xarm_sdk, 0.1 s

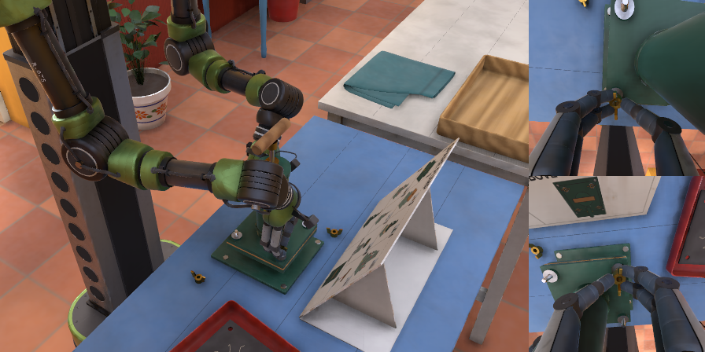R 513 -58 872, 0 0 -100, -1 -100 0, 6, tips 0 -12 145, 12 13 146, -12 11 146. L 398 56 873, 1 -2 -100, -1 -100 2, 6, tips 0 13 145, 12 -11 146, -12 -9 146. Base. Camera 928 -741 1737, -42 64 -64, 84 54 -1
right.set_servo_cartesian([512.9, -57.8, 872.3, 179.9, 0.1, -0.5])
right.set_gripper_position(43)
right.move_thumb(0.0, -11.7, 144.5)
right.move_index(11.5, 13.0, 146.3)
right.move_middle(-11.5, 10.6, 146.5)
left.set_servo_cartesian([397.6, 55.6, 872.8, 178.6, -0.5, -0.5])
left.set_gripper_position(44)
left.move_thumb(0.0, 13.3, 144.9)
left.move_index(11.5, -11.2, 146.1)
left.move_middle(-11.5, -9.3, 145.8)
base.move(0.0, 0.0, 0.0)

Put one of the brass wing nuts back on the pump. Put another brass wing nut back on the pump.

right.set_servo_cartesian([513.1, -58.5, 869.6, 179.9, 0.1, -0.5])
right.set_gripper_position(0)
right.move_thumb(0.0, -1.7, 140.4)
right.move_index(11.5, 3.6, 142.8)
right.move_middle(-11.5, 1.0, 142.6)
left.set_servo_cartesian([397.8, 54.9, 869.3, 178.5, -0.5, -0.4])
left.set_gripper_position(0)
left.move_thumb(0.0, 2.0, 140.6)
left.move_index(11.5, -0.5, 141.4)
left.move_middle(-11.5, -1.1, 142.3)
base.move(0.0, -0.1, 0.0)
